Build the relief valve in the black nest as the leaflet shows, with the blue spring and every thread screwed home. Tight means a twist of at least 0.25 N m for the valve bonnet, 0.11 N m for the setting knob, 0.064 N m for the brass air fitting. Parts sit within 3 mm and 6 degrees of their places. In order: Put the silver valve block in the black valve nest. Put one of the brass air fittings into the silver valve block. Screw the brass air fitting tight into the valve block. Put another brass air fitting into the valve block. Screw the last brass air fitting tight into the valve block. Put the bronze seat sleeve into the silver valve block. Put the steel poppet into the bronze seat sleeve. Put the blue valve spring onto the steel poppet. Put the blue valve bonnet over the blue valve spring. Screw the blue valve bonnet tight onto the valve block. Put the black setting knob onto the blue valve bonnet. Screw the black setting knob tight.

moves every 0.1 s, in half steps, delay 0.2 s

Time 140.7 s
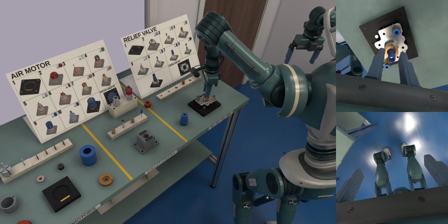C544 R655673513500600500599500511110e728636520 L555711499499600502487498599026e539603447

L487482485500476500500
L484490482500468500500
L482496479500464500500
L482498479500462500504
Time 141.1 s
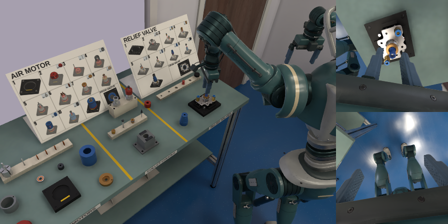C544 R655673513500600500599500511110e728636520 L553706497499600502473498596031e540601442

L482500479500462500500e511484490
L482502479500462500500
L483504477498462500500e501496486
L484504480500464500500e491508477
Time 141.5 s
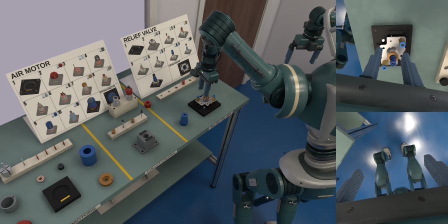C544 R655673513500600500599500511110e728636520 L550706492499600502448498585035e542598439

L482504479500464500500
L484504480500464500503
L484504480500462502500
L484504480500462502500
